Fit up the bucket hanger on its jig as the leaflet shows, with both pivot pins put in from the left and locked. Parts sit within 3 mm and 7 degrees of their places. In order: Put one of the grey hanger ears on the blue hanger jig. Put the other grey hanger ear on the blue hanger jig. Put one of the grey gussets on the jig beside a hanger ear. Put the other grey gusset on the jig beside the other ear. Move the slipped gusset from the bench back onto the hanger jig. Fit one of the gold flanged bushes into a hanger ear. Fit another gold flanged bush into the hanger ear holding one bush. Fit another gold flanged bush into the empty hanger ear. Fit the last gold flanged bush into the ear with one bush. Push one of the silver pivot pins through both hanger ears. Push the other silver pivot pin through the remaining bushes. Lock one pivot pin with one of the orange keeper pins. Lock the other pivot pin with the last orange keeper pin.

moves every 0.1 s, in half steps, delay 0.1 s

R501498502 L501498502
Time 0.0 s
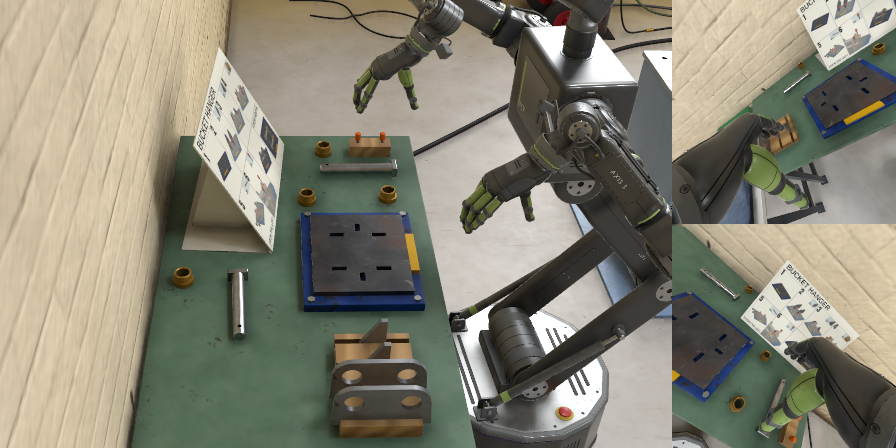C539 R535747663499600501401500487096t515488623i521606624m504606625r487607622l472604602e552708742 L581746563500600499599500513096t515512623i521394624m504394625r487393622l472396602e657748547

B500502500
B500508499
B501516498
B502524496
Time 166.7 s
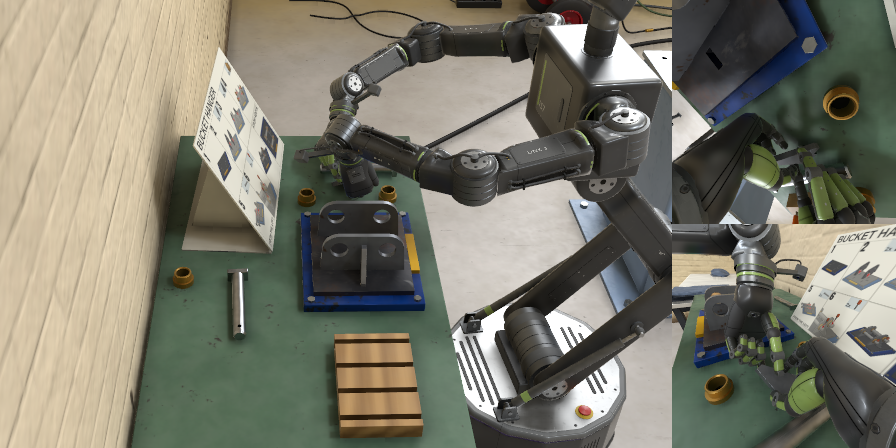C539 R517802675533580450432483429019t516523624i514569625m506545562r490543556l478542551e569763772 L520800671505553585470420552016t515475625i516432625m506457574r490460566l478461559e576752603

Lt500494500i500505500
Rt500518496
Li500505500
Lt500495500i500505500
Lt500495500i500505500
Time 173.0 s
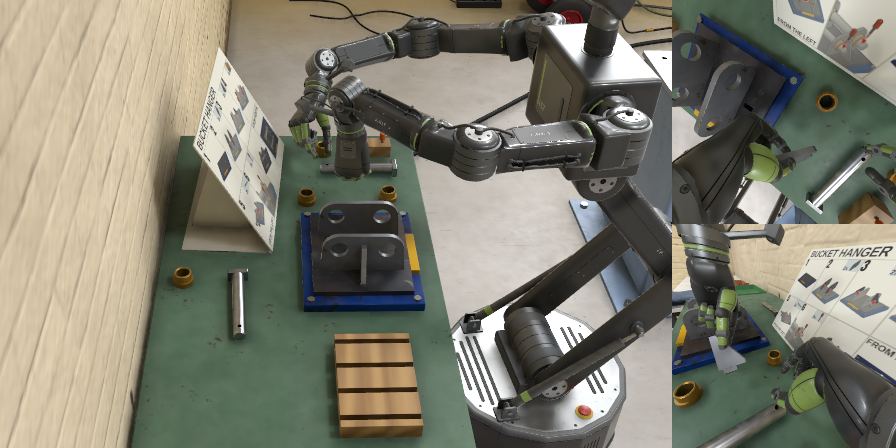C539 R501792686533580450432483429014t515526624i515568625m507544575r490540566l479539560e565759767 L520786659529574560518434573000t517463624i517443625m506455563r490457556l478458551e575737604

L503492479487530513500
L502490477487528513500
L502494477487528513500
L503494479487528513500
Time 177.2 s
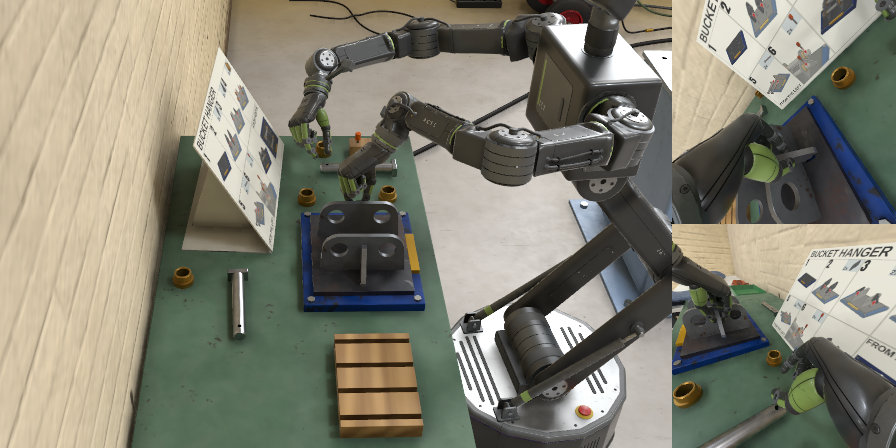C539 R501792686533580450432483429014t515526624i515568625m507544575r490540566l479539560e565759767 L521786628508595470599496514000t516463624i517444625m506455563r490457556l478458551e586726582

L503504498
L503506498
L503506498
L503506498
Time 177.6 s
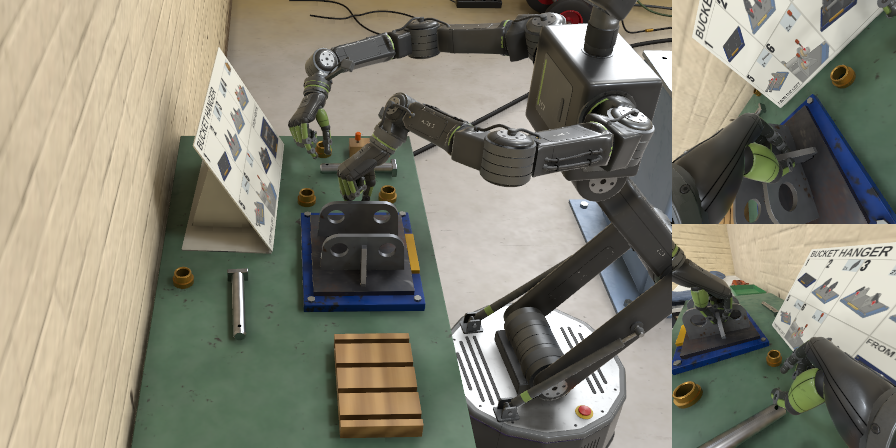C539 R501792686533580450432483429014t515526624i515568625m507544575r490540566l479539560e565759767 L521788628509595470599495515000t516463624i517444625m506455563r490457556l478458551e585727583

L502504499
L502504499
L502498499
hold
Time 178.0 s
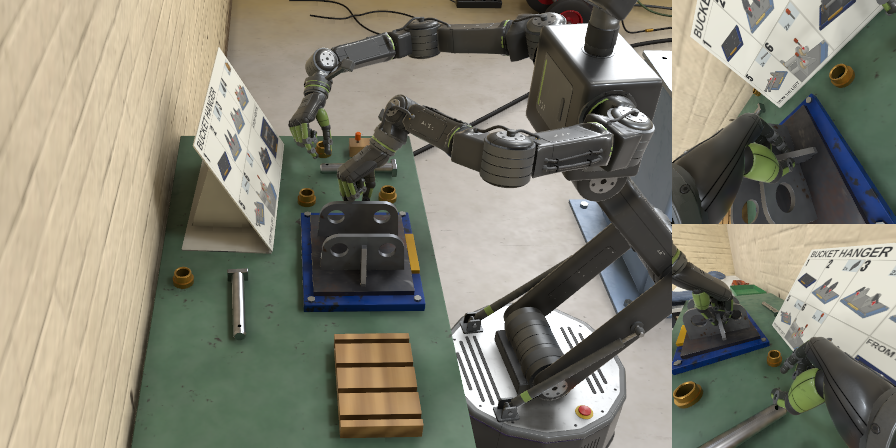C539 R501792686533580450432483429014t515526624i515568625m507544575r490540566l479539560e565759767 L521789628509595470599495515000t516463624i517444625m506455563r490457556l478458550e585727583

hold
hold
hold
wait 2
L502498499496500500500
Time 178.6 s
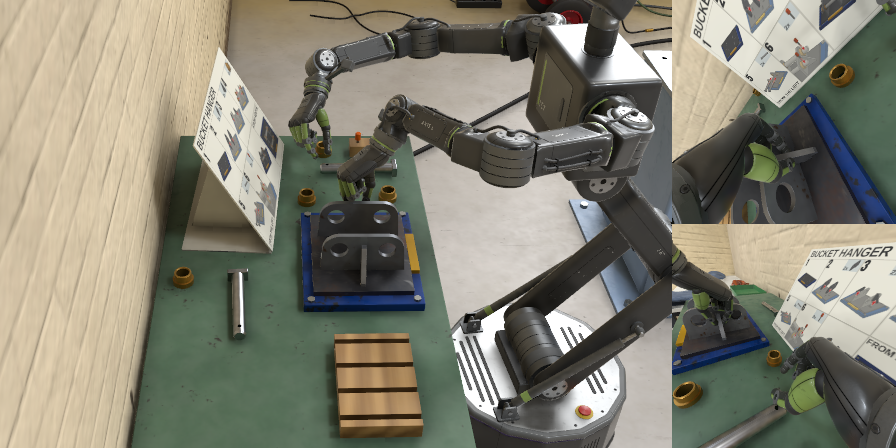C539 R501792686533580450432483429014t515526624i515568625m507544575r490540566l479539560e565759767 L521789628509595470599495515000t516463624i517444625m506455563r490457556l478458550e585727583

L503496501491500501500
L502496503486500500500
L502498503480500499500
L502500503478500500500
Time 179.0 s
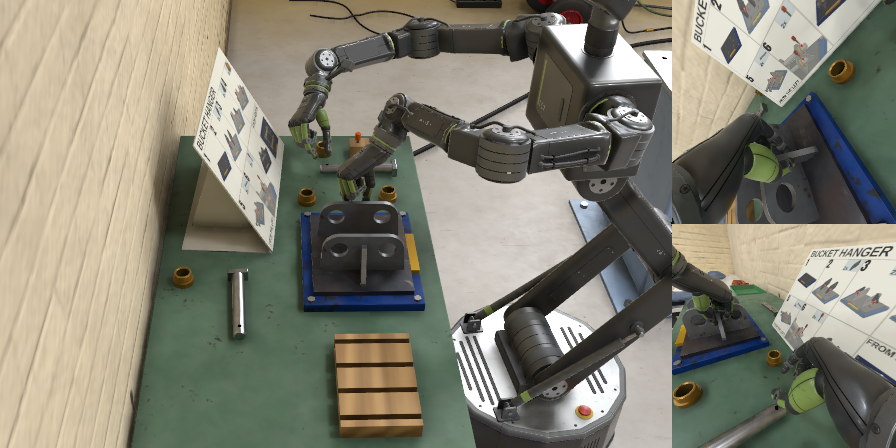C539 R501792686533580450432483429014t515526624i515568625m507544575r490540566l479539560e565759767 L521789628509592462599496516000t516463624i517444625m506455563r490457556l478458550e584727585

L501500502478500500500
L503502501483500499500
L503504501488500500500
L502504499
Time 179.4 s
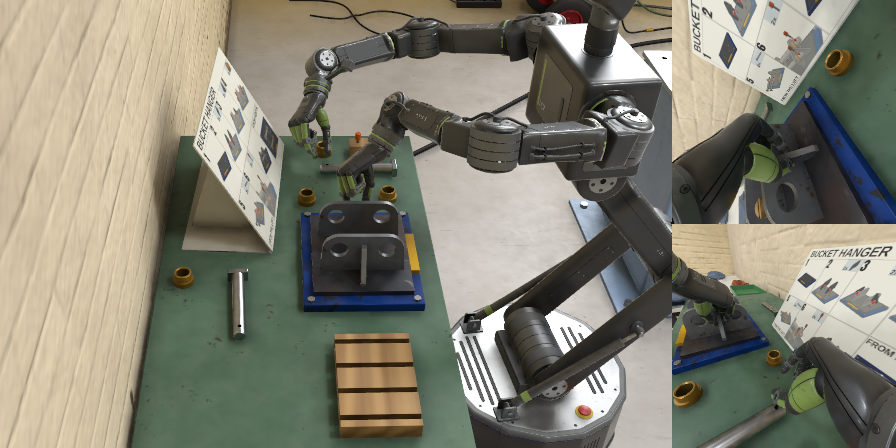C539 R501792686533580450432483429014t515526624i515568625m507544575r490540566l479539560e565759767 L521789628510586450599498516000t516463624i517444625m506455563r490457556l478458550e581726592

L503504498
L503504498
hold
hold
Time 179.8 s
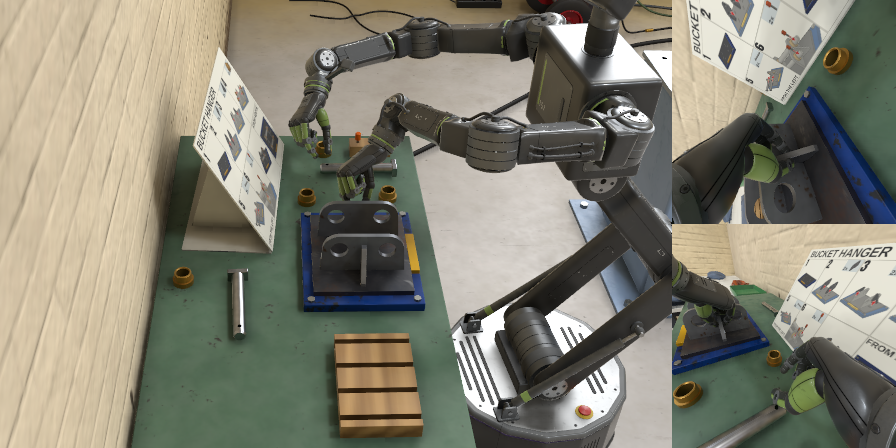C539 R501792686533580450432483429014t515526624i515568625m507544575r490540566l479539560e565759767 L521790628509585449599499516000t515463624i517444625m506455563r490457556l478458550e580727593

L503500498t501491497i501509497
L503498498t500498499i500502499
Lt500501500i500498500
Lt500503500i500496500
Lt500506500i499493500m500500501r500500501l500500501
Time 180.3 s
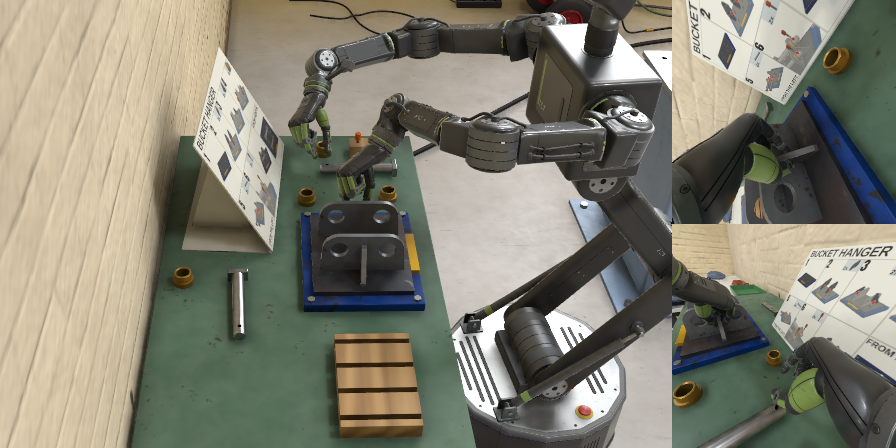C539 R501792686533580450432483429014t515526624i515568625m507544575r490540566l479539560e565759767 L521790628510585449599498516001t515465624i516443625m506455563r490457556l478458550e580727593

Lt500509500i499491500m500502504r500502504l500502503
Lt500506500i499494500m500501507r500501503l501503504
Lm500501504r500502506l500501504
R502492499 L502496499m500500502r500500504l500500503
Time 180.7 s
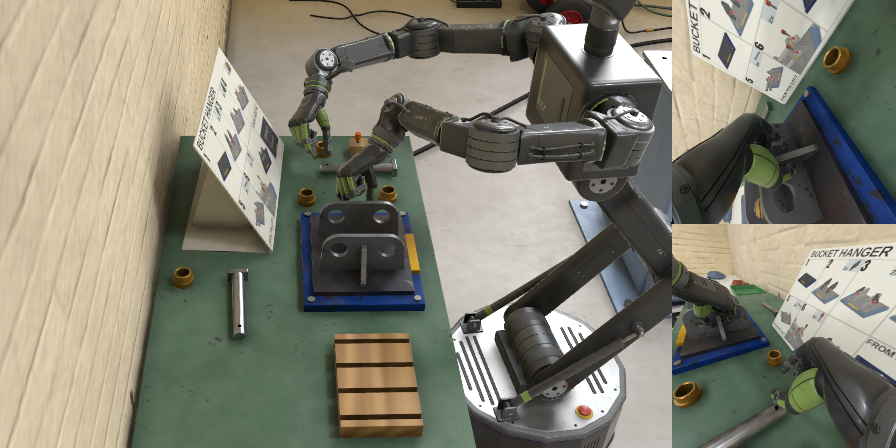C539 R501792686533580450432483429014t515526624i515568625m507544575r490540566l479539560e565759767 L521790628510585449599498516012t515473624i516434625m506457567r490459559l478460553e580727593

R502472499 L502486503m500500502r500500504l500500502
R503446498 L500472507r500500502l500500502
R504420500 L499458513t500499500m500500502r500500502e500476512
R503406501 L500448514m500500502l501500502
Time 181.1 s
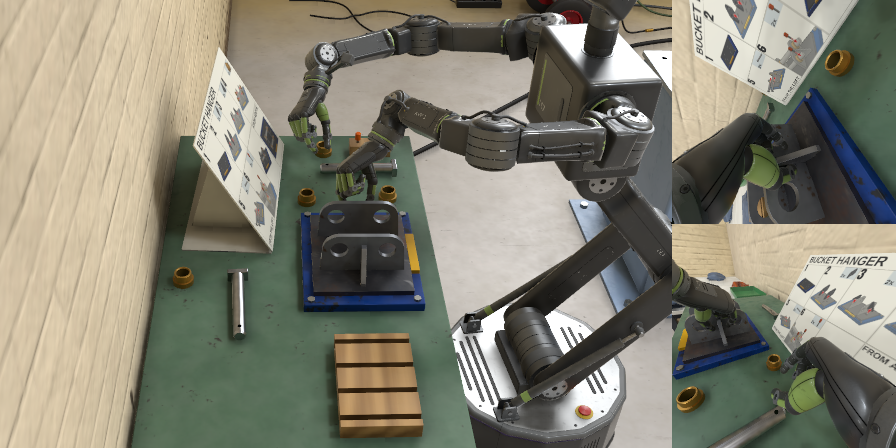C539 R501787686533580450432483429014t515526624i515568625m507544575r490540566l479539560e564757768 L521787629510585449599498516013t515473624i516433625m506457570r490459564l478460557e580726593

R502416499 L500438512m500500502r500500502l501500502
R503434498 L500432507m500500502r500501501
R503462498 L500436504m500500502r500501501l500500501
L501448502m500500502l500501501
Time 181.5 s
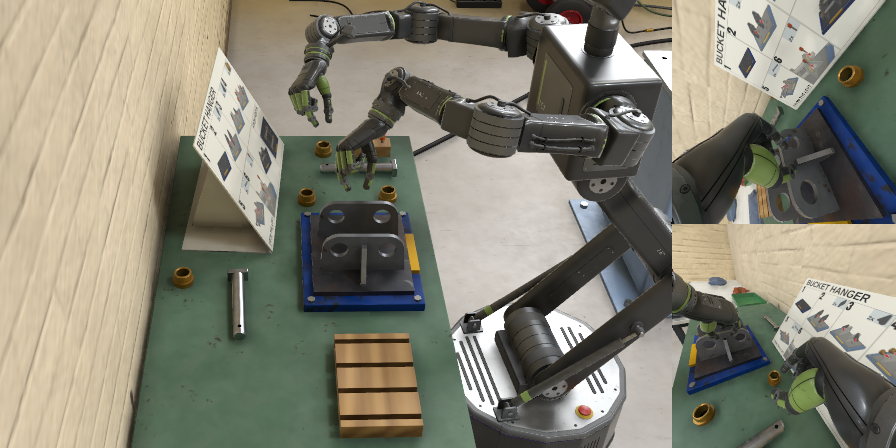C539 R501770686533580450432483429014t515526624i515568625m507544575r490540566l479539560e563749768 L520775632510585449599498516012t515472624i516433625m506457572r490459566l479460559e581719595

L502470499m500499502
hold
hold
hold
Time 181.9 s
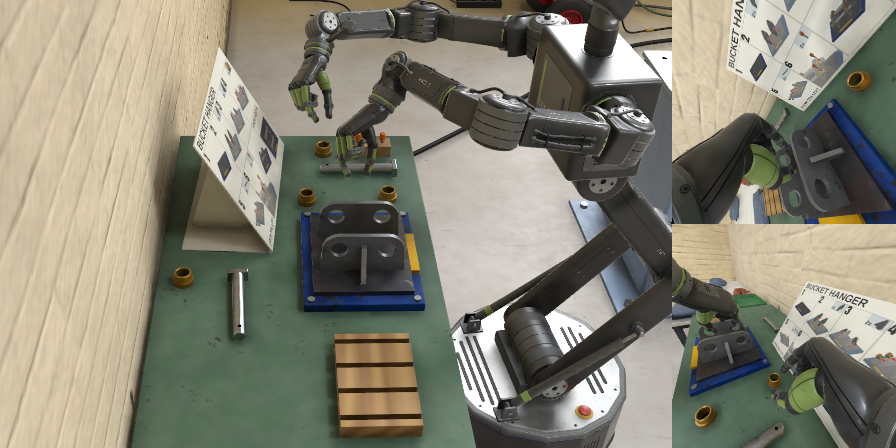C539 R501768686533580450432483429014t515526624i515568625m507544575r490540566l479539560e563749768 L520768632510585449599498516012t515472624i516433625m507456574r490460566l479461560e582716596

B501501497
R503496498 B502506488
B504512476
B506519463
L503498493 B509524452
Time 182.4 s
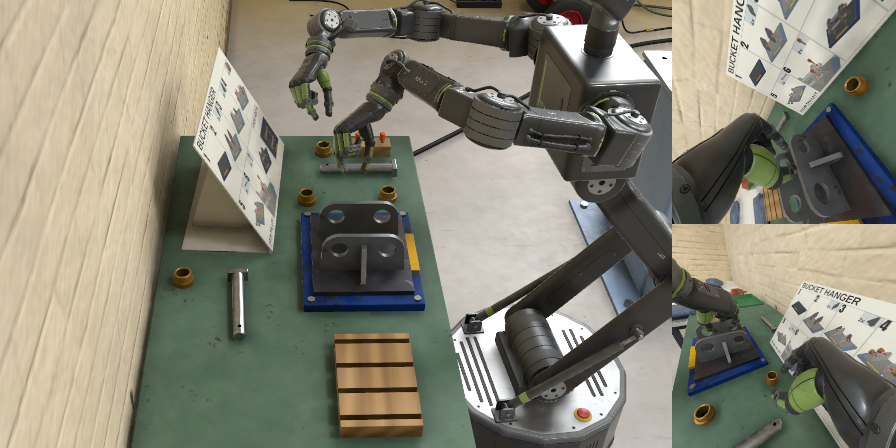C539 R501768690531580448429483431014t515526624i515568625m507544575r490540566l479539560e566748768 L518768635508585448599498512012t515472624i516433625m507456574r490460566l479461560e578716596

B511529443
B513532436
B514535429
B515537426
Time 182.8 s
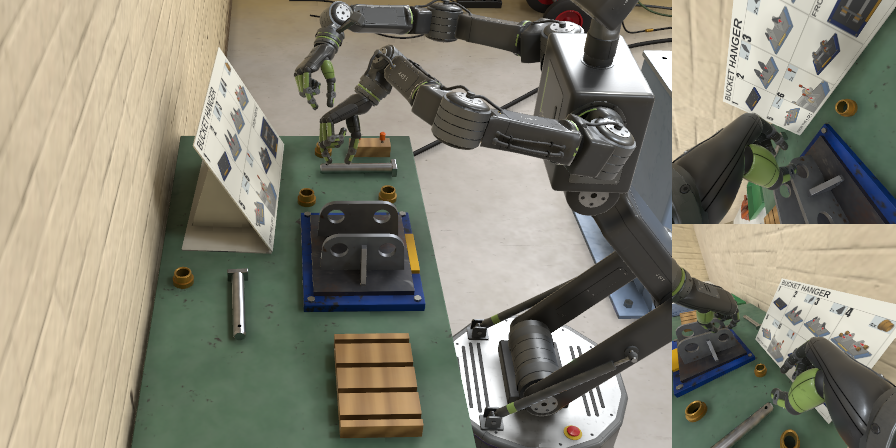C539 R502768702522580444419483444014t515526624i515568625m507544575r490540566l479539560e579748769 L509768645499585448600498496012t515472624i516433625m507456574r490460566l479461560e562716597

B515537425
B515536426
R502498499 B514535429
B513532435
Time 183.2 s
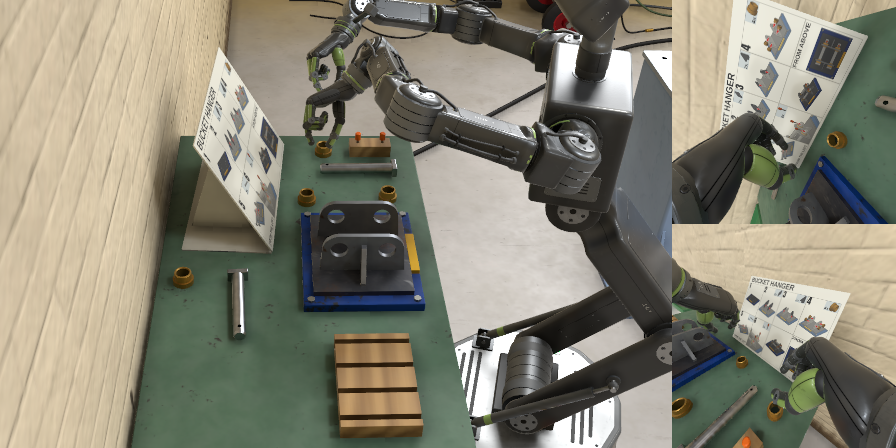C539 R506768719509580441408483464014t515526624i515568625m507544575r490540566l479539560e596748767 L500768662487585449596498473012t515472624i516433625m507456574r490460566l479461560e541716603

B511528443
B509524453
B506518464
B504512475
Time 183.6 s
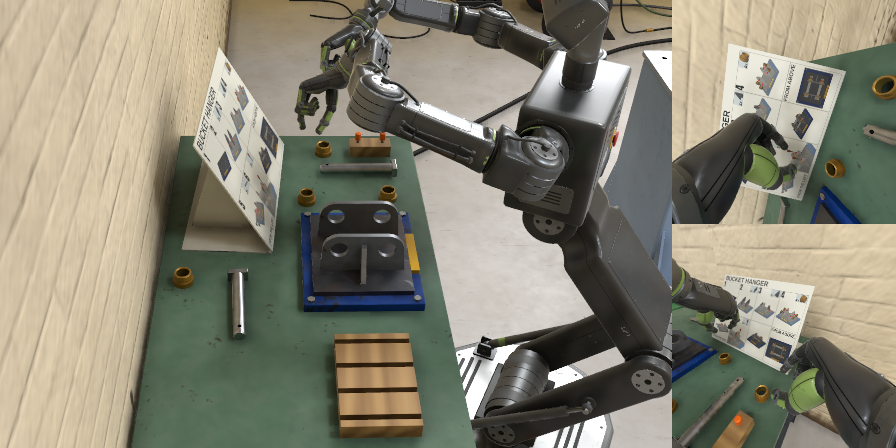C539 R511768731498580440403483481014t515526624i515568625m507544575r490540566l479539560e609749762 L496768676479585452590498456012t515472624i516433625m507456574r490460566l479461560e525716611

B502506488
hold
hold
Rt500491500i500509500 L501474490502506499500t500509500i499492500 B500500500
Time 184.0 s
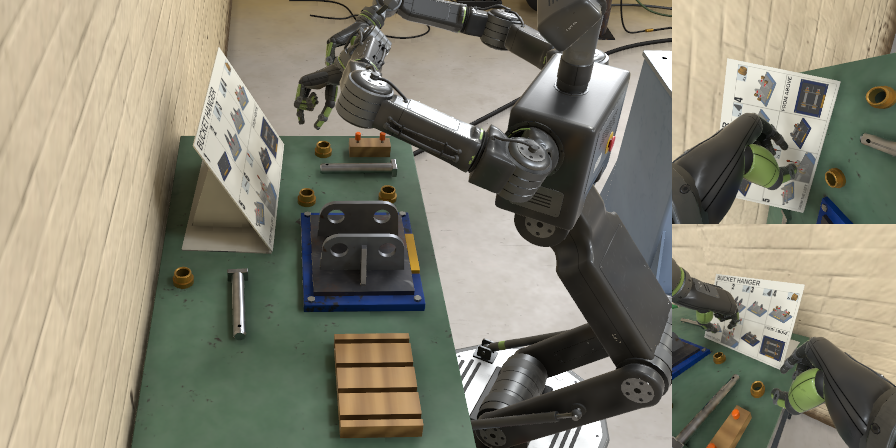C539 R513768734495580440402483486014t515526624i515568625m507544575r490540566l479539560e612748761 L495768679476585453588498452012t515472624i516433625m507456574r490460566l479461560e521716613

Rt500485500i500514500 L497456473505512497500t500513500i499487500
L492464439507516496500
L487486406506518494500i500494500
L485498391504518495500e493510371
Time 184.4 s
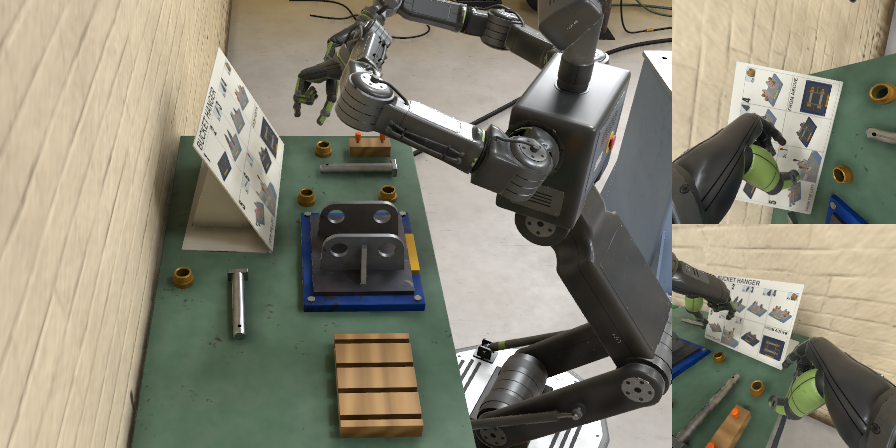C539 R513768734495580440402483486033t515514624i515580625m507544575r490540566l479539560e612748761 L494762674474587458584498445029t515483624i515422625m507456575r490460566l479461560e520714603

L485506391505516497500e504516369
L486508393505516497500e515524372
L484506394504516495500e525532372
L484506394506516494500e536536379
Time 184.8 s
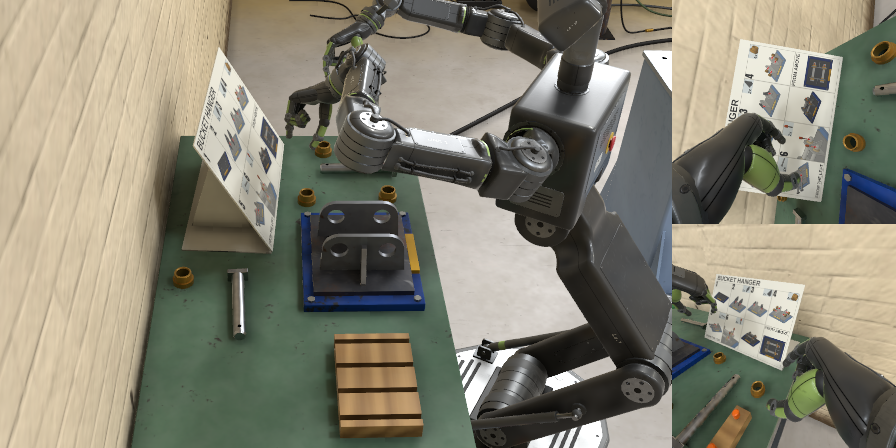C539 R513768734495580440402483485036t515511624i515582625m507544575r490540566l479539560e612749761 L490763650471589465576498435032t515485624i515421625m506456575r490460566l479461560e521717574

L486508393506516494500
L486508393505514497500
L484506394505514497500
L485506395504516495500
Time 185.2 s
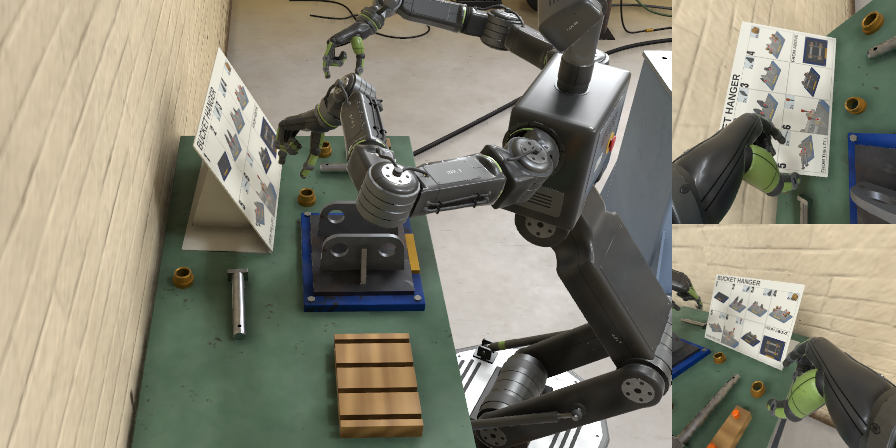C539 R513768734495580440402483486036t515511624i515582625m507544575r490540566l479539560e612749760 L487765627470591472567499426032t515485624i515421625m506456575r490460566l479461560e531726547

L483508397504516495500
L476512399505516497500
L464516404505514497500
L446526423503510498500
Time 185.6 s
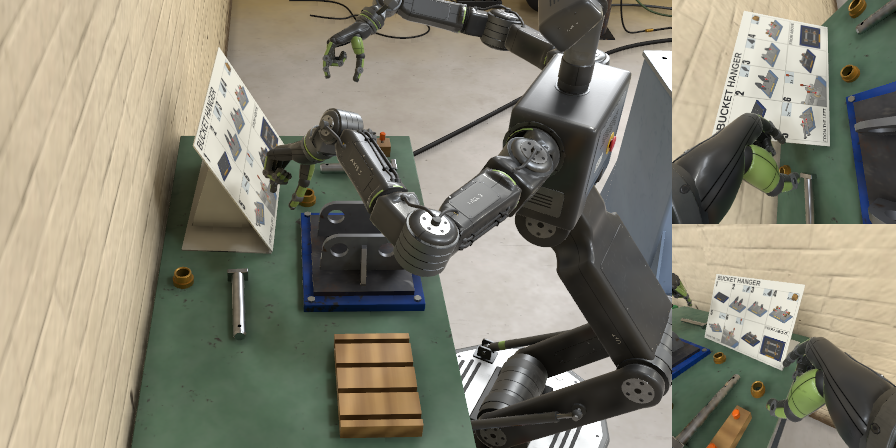C539 R513768734495580440402483486036t515511624i515582625m507544575r490540566l479539560e612749760 L482767605470593479558500418032t515485624i515421625m506456575r490460566l479461560e547736530

L428538447502508499500
L416544473
L410546489
L408548497e448486545
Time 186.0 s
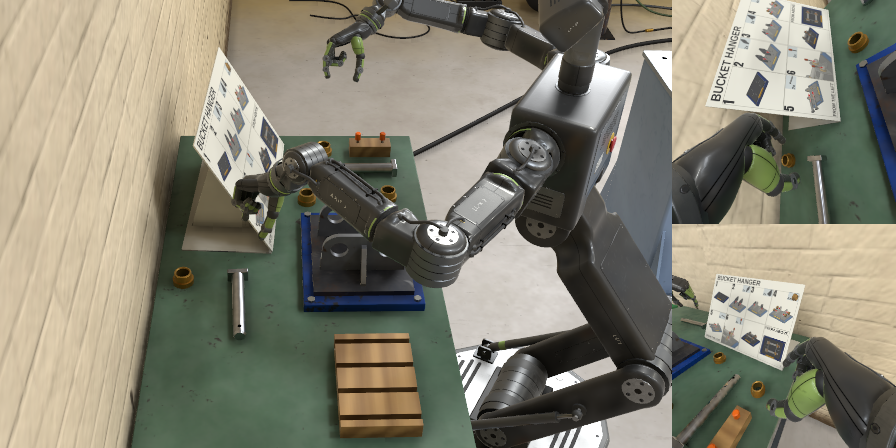C539 R513768734495580440402483486036t515511624i515582625m507544575r490540566l479539560e612749760 L467775592471594483553500415032t515485624i515421625m506456575r490460566l479461560e548738529

L409546499e445484552
L411544498e442492558
L413544499
L426538500
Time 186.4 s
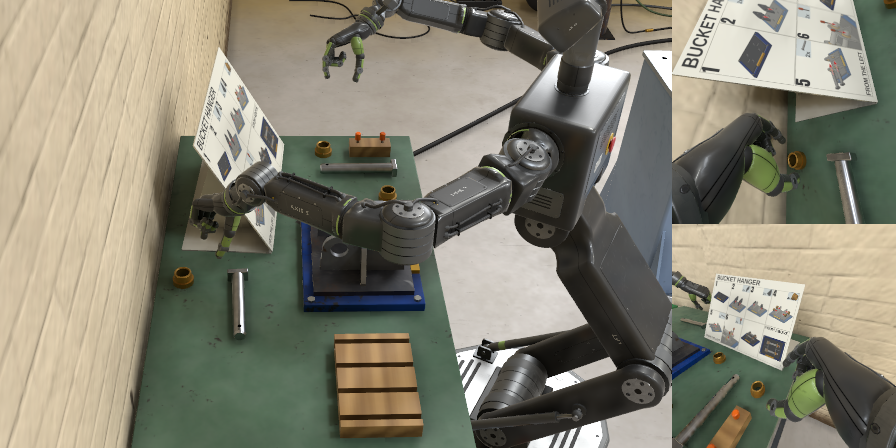C539 R513768734495580440402483485036t515511624i515582625m507544575r490540566l479539560e612749760 L446786591472594483552500415032t515485624i515421625m506456575r490460566l479461560e536735540

L443528501498500504500
L471514502
hold
L504496502500500500500
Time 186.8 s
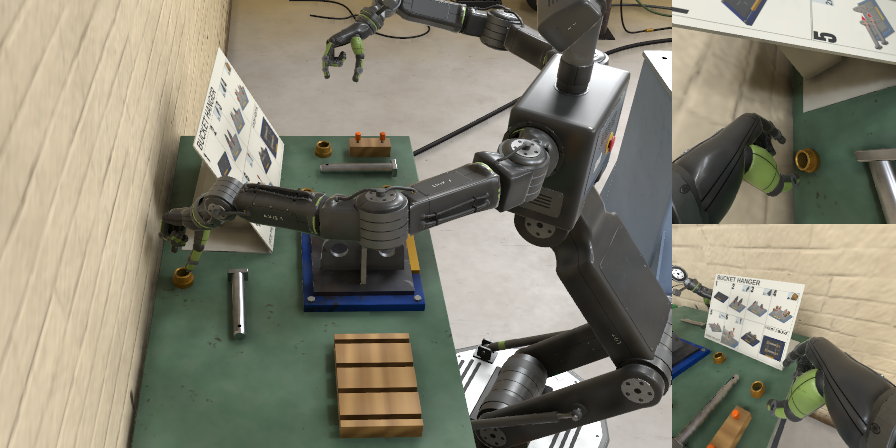C539 R513768734495580440402484485036t515511624i515582625m507544575r490540566l479539560e612749761 L433794591471594482552500415032t515485624i515421625m506456575r490460566l479461560e528738550

hold
L502496503
hold
hold
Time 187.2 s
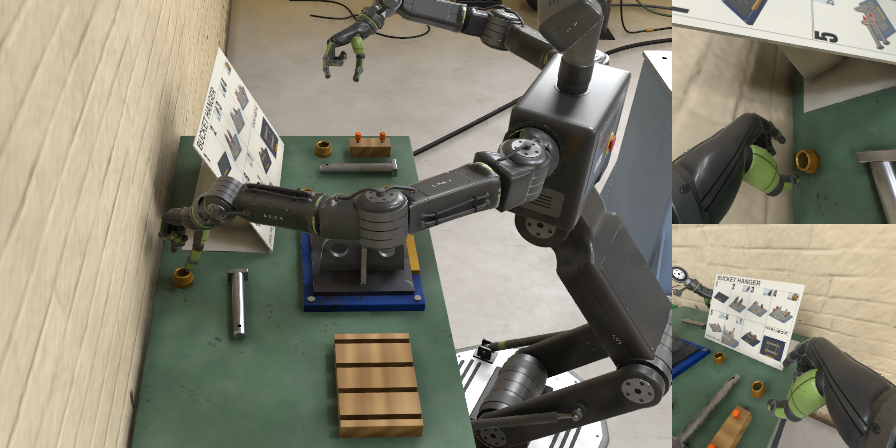C539 R513768734495580440402483486036t515511624i515582625m507544575r490540566l479539560e612749761 L433793591471594482552500415032t515485624i515421625m506456575r490460566l479461560e527738551

hold
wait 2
R504498502 L504496502
R505498504 L505496504
R505498504
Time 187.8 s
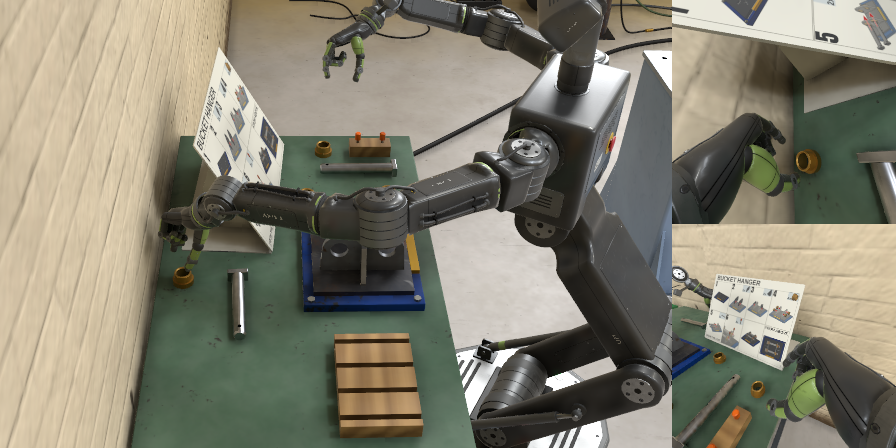C539 R513768734495580440402483485036t515511624i515582625m507544575r490540566l479539560e612749761 L433793591471594482552500415032t515485624i515421625m506456575r490460566l479461560e527738551

hold
L503496501
hold
L504500500
L506508494
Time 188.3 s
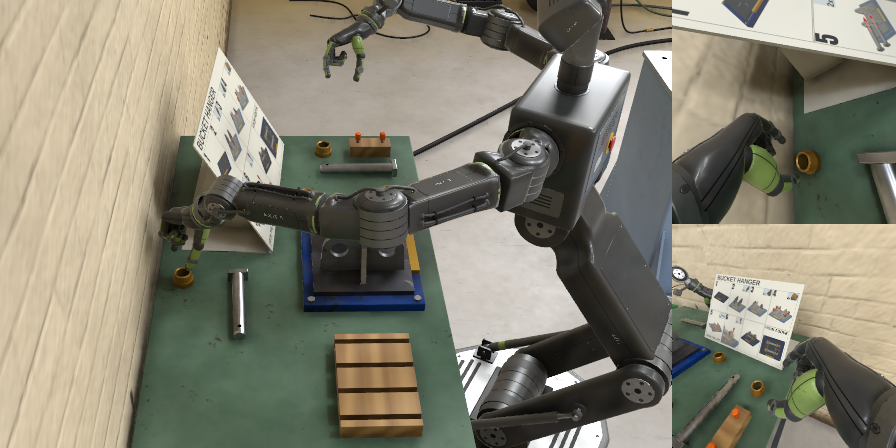C539 R513768734495580440402483485036t515511624i515582625m507544575r490540566l479539560e612749761 L433793592471594482552500415032t515485624i515421625m506456575r490460566l479461560e528738551

L507520488
L506532491
L505538497
L503528501
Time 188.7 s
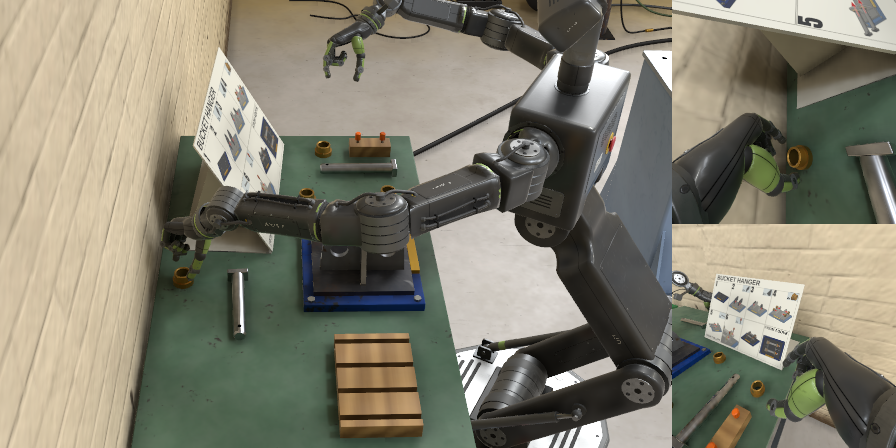C539 R513768734495580440402483485036t515511624i515582625m507544575r490540566l479539560e612749761 L434799590471594482552500415032t515485624i515421625m506456575r490460566l479461560e528740550

L504514502
hold
hold
Lt500496500i500504500
Lt500494500i500505500
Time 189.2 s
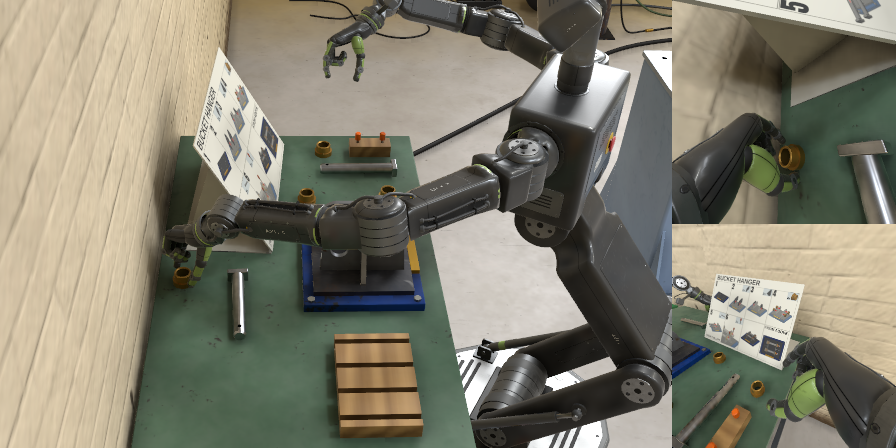C539 R513768734495580440402483485036t515511624i515582625m507544575r490540566l479539560e612749761 L434803590471594482552500415032t515485624i515421625m506456575r490460566l479461560e528741550

Li500505500
Lt500496500i500505500
Lt500496500i500505500
Lt500496500i500505500
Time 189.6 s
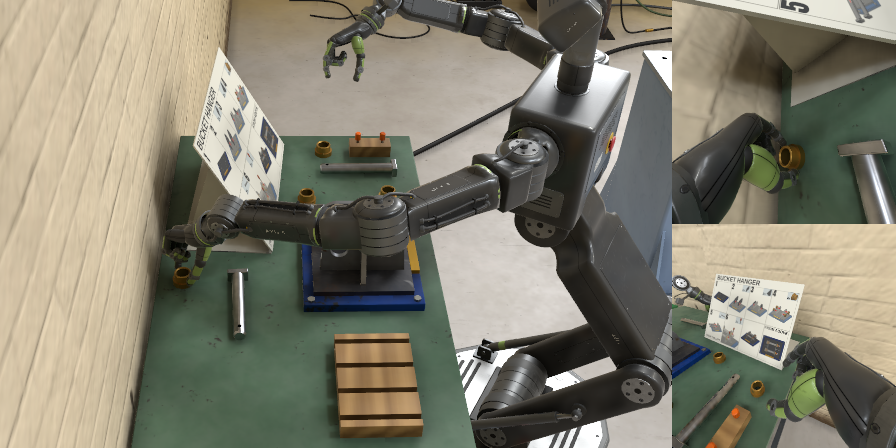C539 R513768734495580440402483485036t515511624i515582625m507544575r490540566l479539560e612749761 L434803590471594482552500415023t515480624i515426625m506456575r490460566l479461560e528741550

Lt500496500i500505500
Lt500496500i500499500
Lt500500499i500501500
Lt500494498i501508498m500500499r500500499l500500499
Lt501489497i502513497m500500497r500500497l501500497
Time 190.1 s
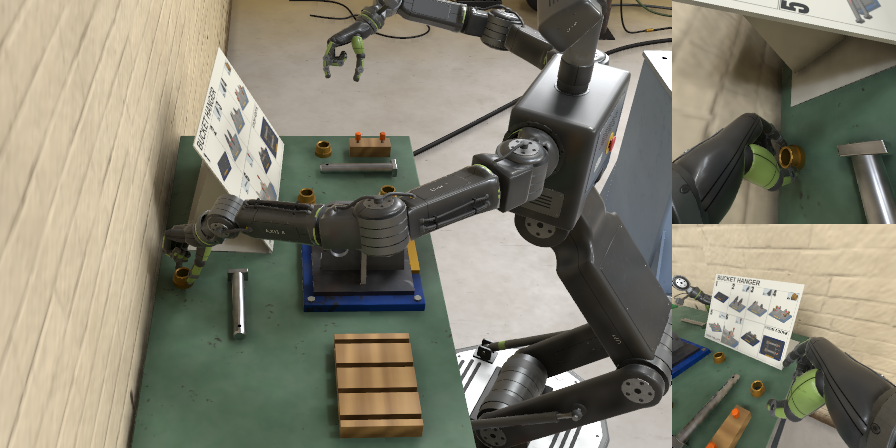C539 R513768734495580440402483485036t515511624i515582625m507544575r490540566l479539560e612749761 L434803590471594482552500415018t515476624i515429626m507456575r490460566l479461560e528741550

Lt500491499i501510498
Lm500500497r500500497l501499497
L503496501t501491498m500500497r500500497l501499497
Lt501490498i501509498m500500497r500500497
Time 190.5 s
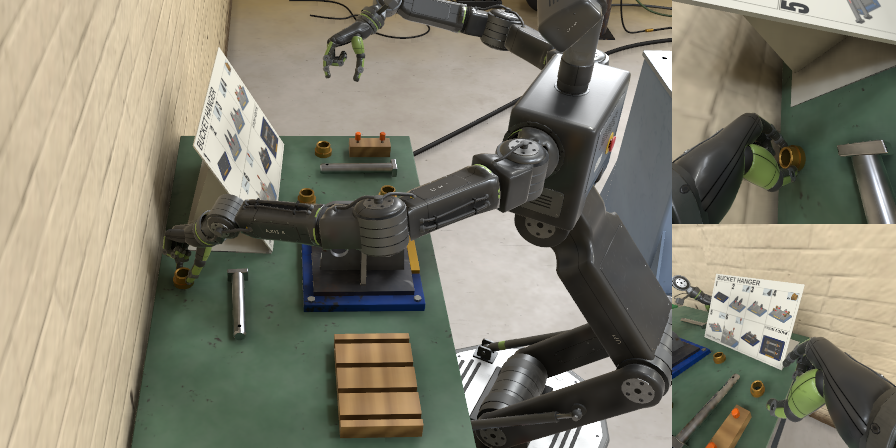C539 R513768734495580440402483485036t515511624i515582625m507544575r490540566l479539560e612749761 L434803590471594482552500415016t515475624i515431625m507456571r490460563l479461556e528741550

Li501510498m500500497r500500497l500500498
Lt501490498m500500497r500500497l500500498
L503496501m500500497l500500498
L503484501m500500497r500499498l500499498
L503466501m500500497
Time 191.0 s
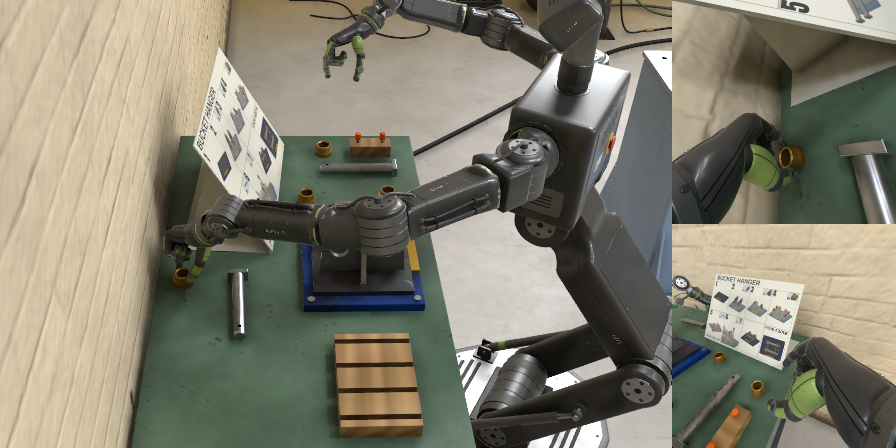C539 R513768734495580440402483485036t515511624i515582625m507544575r490540566l479539560e612749761 L434803590471594482552500415016t515475624i515431625m507456567r490460559l479460553e528741550

L501438502
L504416502t500489497i501512497m500499498r499499499l500499499e502468499
L504402502t501486497i502514497
L503396501t501484496i502516496
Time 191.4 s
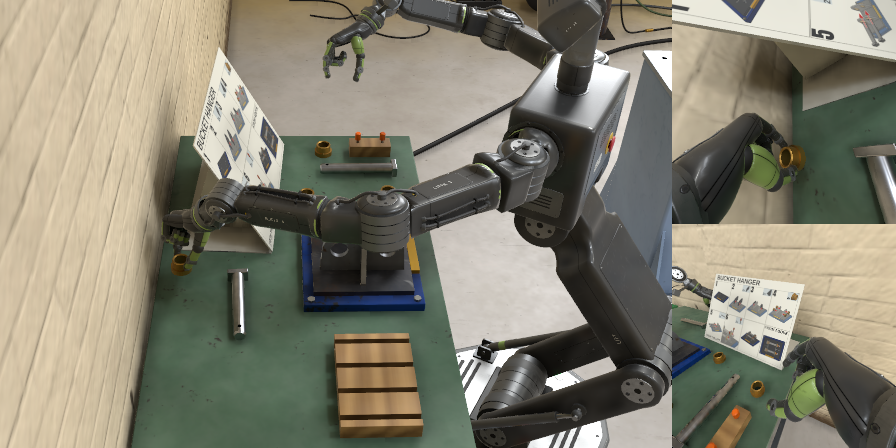C539 R513768734495580440402483485036t515511624i515582625m507544575r490540566l479539560e612749761 L434791590471594482552500415016t516475624i515431625m507456563r490459557l479459552e529737549

L506394498t501483495i503517495r500499499
L512394497t501481494i503519494
L527424490r500499499
L542460480t501481495r500499499
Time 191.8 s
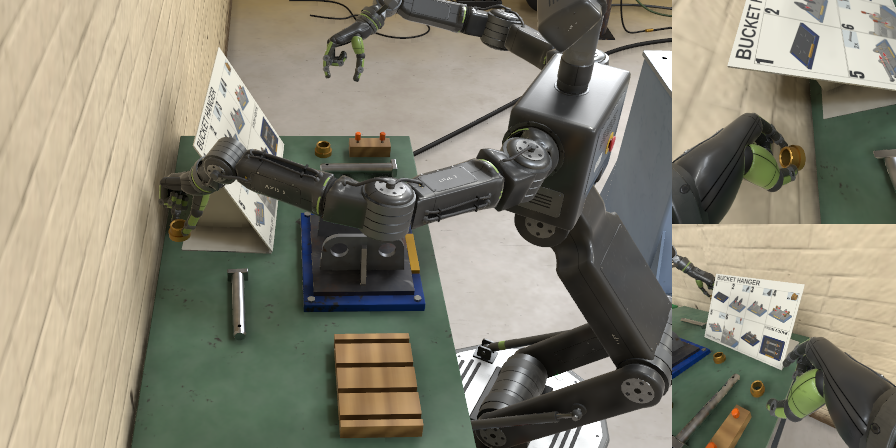C539 R513768734495580440402483485036t515511624i515582625m507544575r490540566l479539560e612749761 L435769589471594482552500415016t516474624i516432625m507455563r490458556l478459551e529731549

L534484483
hold
hold
L503498505
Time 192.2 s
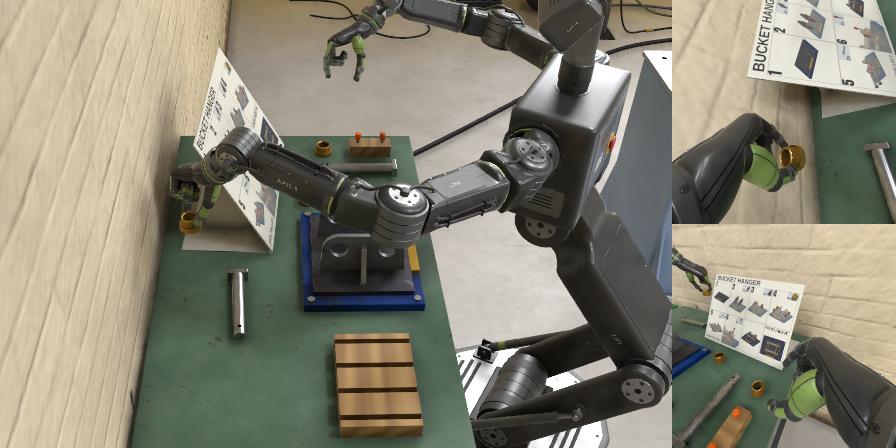C539 R514768734495580440402483485036t515511624i515582625m507544575r490540566l479539560e612749761 L440764586471594482553500415016t515475624i516432625m507455563r490457556l478459551e533730544

hold
L504496500
B498501505
B495502517
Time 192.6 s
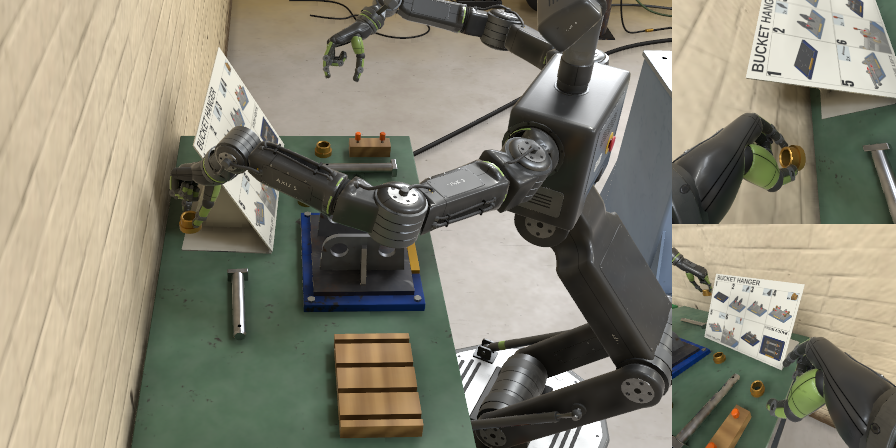C539 R513768734495580440402483485036t515511624i515582625m507544575r490540566l479539560e612749761 L440764586471594482552500415016t515475624i516432625m507455563r490457556l478459551e533730544

B490503532
B486503546
B482504557
B480505565
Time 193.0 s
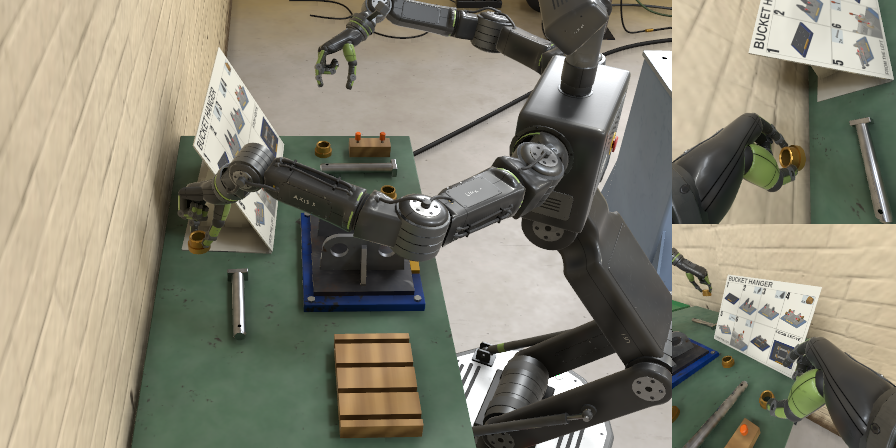C539 R508768721501580440404483477036t515511624i515582625m507544575r490540566l479539560e605749756 L448764567473594479560500420016t515475624i516432625m507455563r490457556l478459551e545730532

B479506570
B478505572
B478505571
B479505567
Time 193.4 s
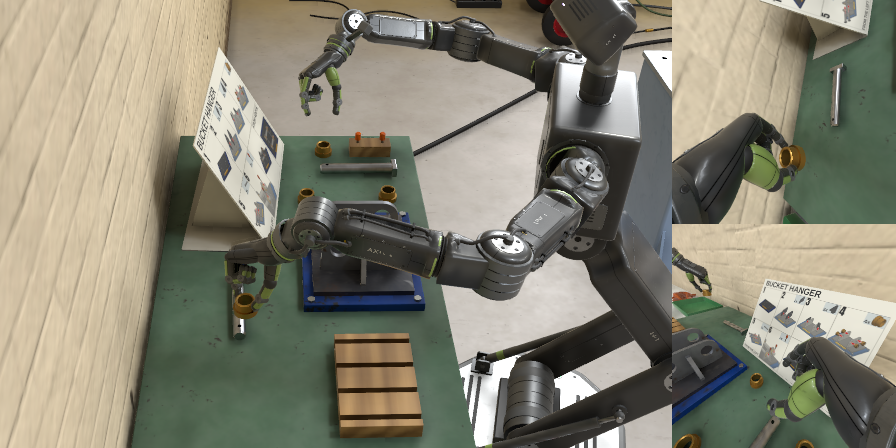C539 R500768687513580442411483457036t515511624i515582625m507544575r490540566l479539560e587749742 L474764524478594474575500434016t515475624i516432625m507455563r490457556l478459551e576730511

B481505560
B485504550
B489503538
Lt503481494 B493502524
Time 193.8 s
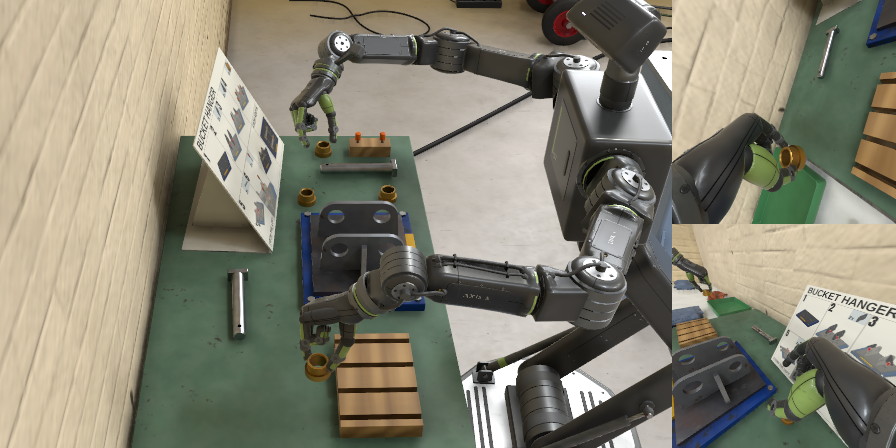C539 R500768657524580445420483442036t515511624i515582625m507544575r490540566l479539560e575749727 L504764492482594471586500449016t515475624i516432625m507455563r490457556l478459551e606730498

B497501510
hold
R502498503
hold
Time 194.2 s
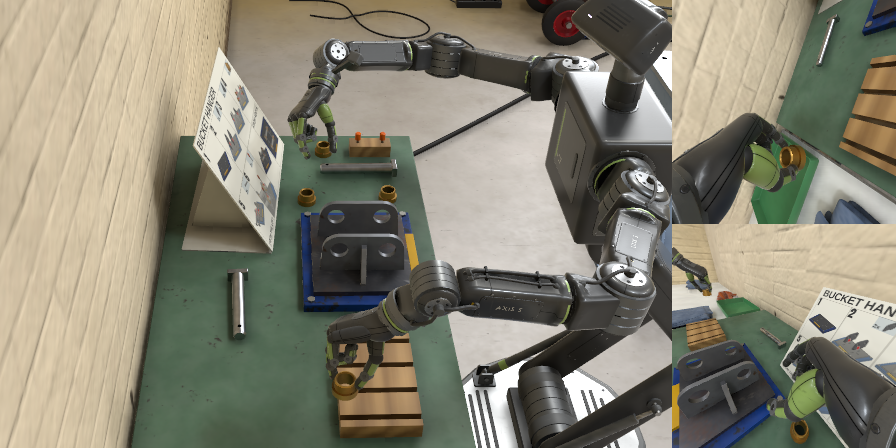C539 R500768650526580446423484438036t515511624i515582625m507544575r490541566l479539560e572749723 L512764486484594470588500453016t517474624i516432625m507455563r490457556l478459551e613730496

hold
hold
hold
hold
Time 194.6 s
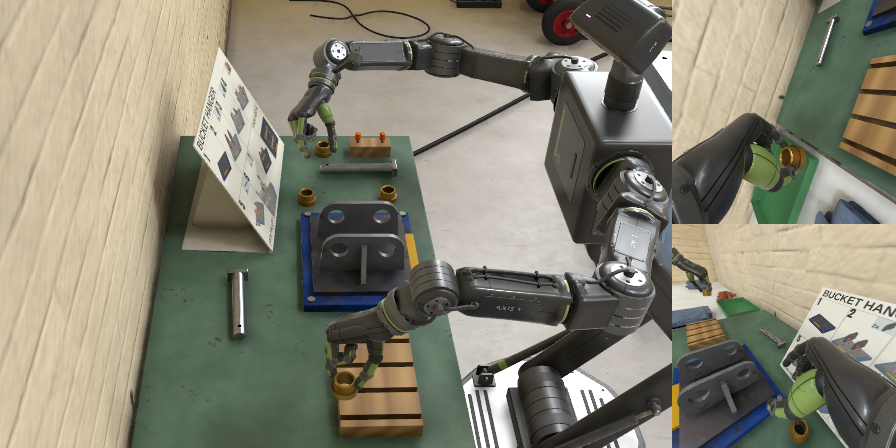C539 R501768650526580446423483438036t515511624i515582625m507544575r490540566l479539560e573749723 L512764486484594470588500453016t517474624i516432625m507455563r490457556l478459551e614730496

R506498494495508496500 L501496528506498498500
R512498485493516493500 L500496555515494497500
R518500479489522490500 L500494578521492496500t500481495
R519500474487526487500 L500494593525492494500
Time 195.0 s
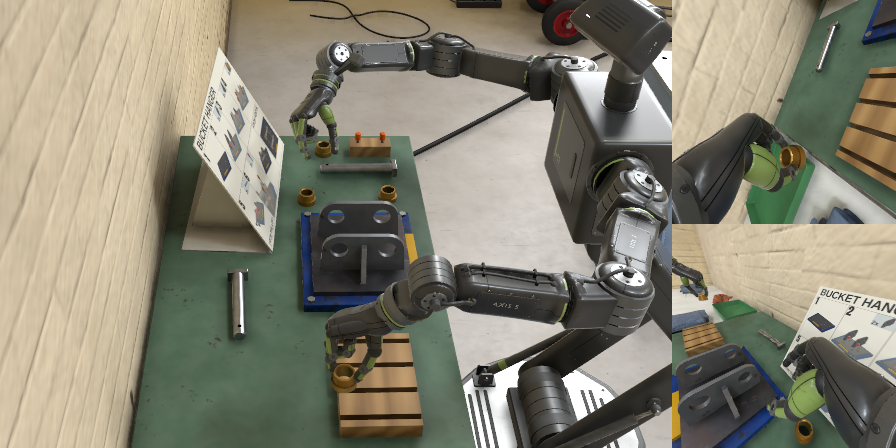C539 R501768648525578442419484443036t515511624i515582625m507544575r490541566l479539560e574749725 L512764491486596475589501455016t517474624i516432625m507455563r490457556l478459551e613730496

R520500473486528485500 L499494598527492494500
R519500471484530486500 L498496596529490493500e490492506
R519500471484530486500 L500496595529490493500
R519498471486528485500 L501496597527490494500
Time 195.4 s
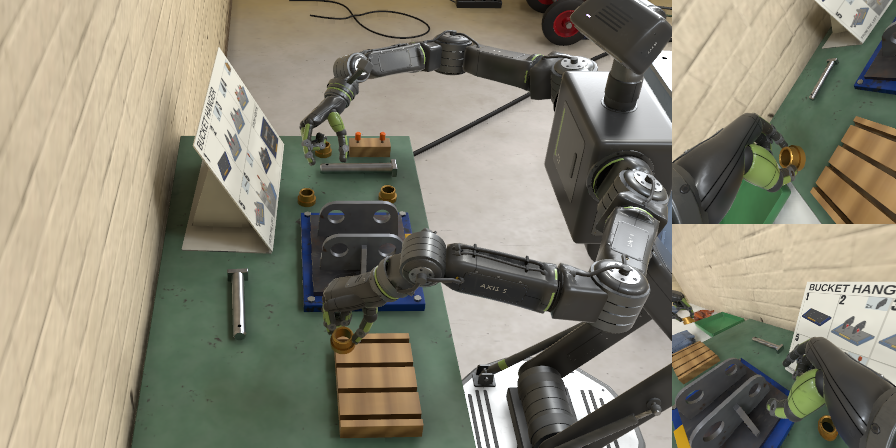C539 R505768641519569430408488463036t515511624i515582625m507544575r490541566l479539560e578750730 L511764512491599493592505462016t515475624i516432625m507455563r490457556l478459551e611730497

R521498470485528484500 L501498597527490494500
R521500470484528486500e505474508 L499496598529492493500
R520500475487524487500e499472503 L499496598529492493500
R514498481489518490500 L499498598527490494500t503481495e479498511
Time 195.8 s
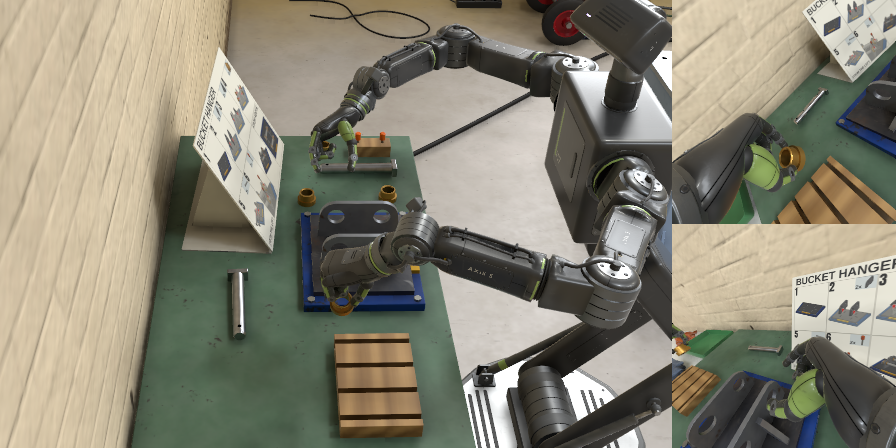C539 R508768634509559420401496485036t515511624i515582625m507544575r490540566l479539560e580746732 L511764534496599514595508470016t515475624i516432625m507455563r490457556l478459551e608729498

R509500492494512494500 L500498595526490493500e475494513
L499492598527490494500e475494513
L501502597529490493500e474502515
L501498597529490493500e476496515
